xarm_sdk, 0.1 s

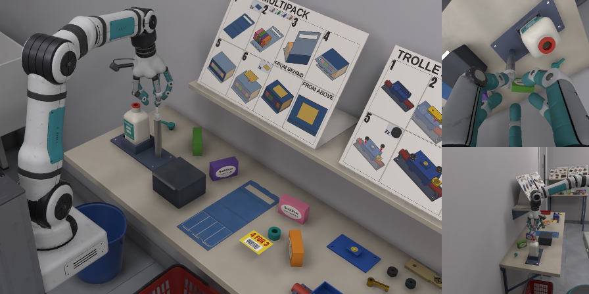R 556 137 226, 9 -7 -99, 99 -7 9, 41, tips 0 -29 147, 27 -9 147, 17 23 146, -17 23 147, -27 -9 147. Base. Camera -532 -1069 1238, 61 52 -59, 67 -74 4
arm.set_servo_cartesian([555.8, 137.1, 225.5, 174.8, 3.7, 85.6])
arm.set_gripper_position(222)
arm.move_thumb(0.0, -28.7, 147.0)
arm.move_index(27.1, -8.8, 146.6)
arm.move_middle(17.1, 23.2, 146.4)
arm.move_ring(-16.7, 23.1, 146.5)
arm.move_little(-27.3, -9.0, 146.9)
base.move(0.0, 0.0, 0.0)

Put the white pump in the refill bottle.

arm.set_servo_cartesian([558.4, 125.9, 225.4, 178.1, 1.0, 85.7])
arm.set_gripper_position(223)
arm.move_index(27.1, -8.9, 146.6)
arm.move_middle(17.2, 23.9, 147.0)
arm.move_ring(-17.0, 23.3, 146.7)
arm.move_little(-27.2, -8.9, 147.0)
